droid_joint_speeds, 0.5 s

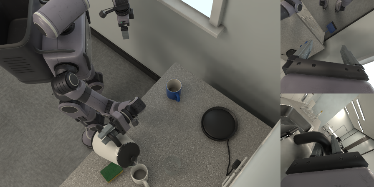R joints 31 7 24 116 66 97 -28, 212 -530 281, -74 -67 1, -32 37 87, 27. L joints 131 1 -85 72 -51 106 -101, 341 -33 373, 0 0 -100, 0 100 0, 94. Torso joints 425. Camera 423 -1045 1756, -2 43 -90, 100 -7 -6

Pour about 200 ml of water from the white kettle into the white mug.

[-0.03, 0.00, 0.02, 0.02, 0.02, -0.01, 0.01, 1.00, 0.00, 0.00, 0.00, 0.00, 0.00, 0.00, 0.00, 0.00, 0.000]
